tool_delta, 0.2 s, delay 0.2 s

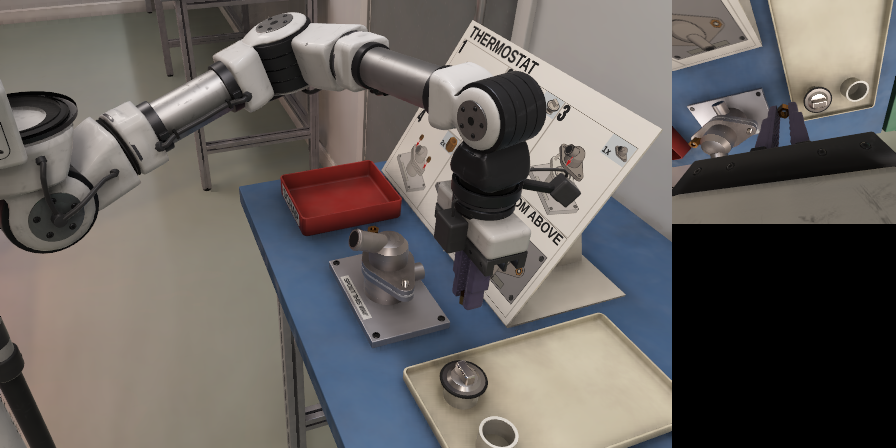R 153 462 511, 0 100 0, 33 0 -94, 14. Camera 568, 0 58 81, 100 0 0

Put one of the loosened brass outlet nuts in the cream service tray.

R508510508500500527490
